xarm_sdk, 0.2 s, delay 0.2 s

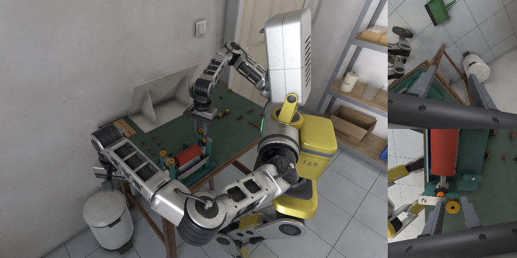R 348 -12 185, 0 0 -100, 98 -19 0, 31. L 480 372 221, 1 0 -100, 98 20 1, 60. Base. Camera 158 684 805, 23 -72 -65, -95 -32 2
right.set_servo_cartesian([347.7, -11.5, 184.6, -179.9, -0.3, 79.0])
right.set_gripper_position(243)
left.set_servo_cartesian([480.0, 371.7, 220.7, 179.7, 0.0, 101.5])
left.set_gripper_position(466)
base.move(0.0, 0.0, 0.0)

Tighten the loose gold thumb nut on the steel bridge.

right.set_servo_cartesian([347.7, -11.7, 184.3, -179.9, -0.3, 131.4])
left.set_servo_cartesian([480.0, 371.7, 220.4, 179.7, 0.0, 101.5])
base.move(-0.2, 0.0, 0.0)
